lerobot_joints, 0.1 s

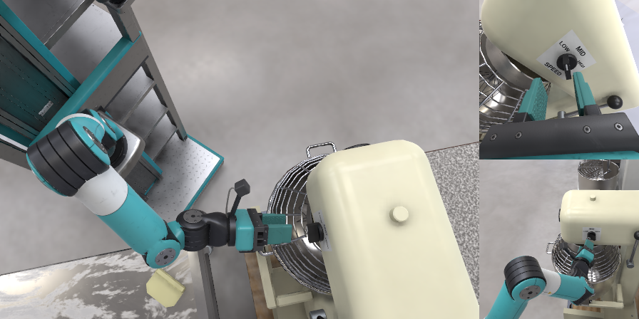R joints 17 24 122 -60 -26 73, 743 -31 1380, 81 57 -14, 39 -34 86, 40. Torso joints 910. Camera 693 -123 2137, -14 21 -97, 83 55 0
{"j1.pos": 16.5, "j2.pos": 24.4, "j3.pos": 122.4, "j4.pos": -59.9, "j5.pos": -25.8, "j6.pos": 72.9, "grip.pos": 42, "t1.pos": 910.5}

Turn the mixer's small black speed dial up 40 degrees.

{"j1.pos": 18.4, "j2.pos": 27.2, "j3.pos": 120.0, "j4.pos": -64.6, "j5.pos": -25.8, "j6.pos": 69.8, "grip.pos": 42, "t1.pos": 910.5}
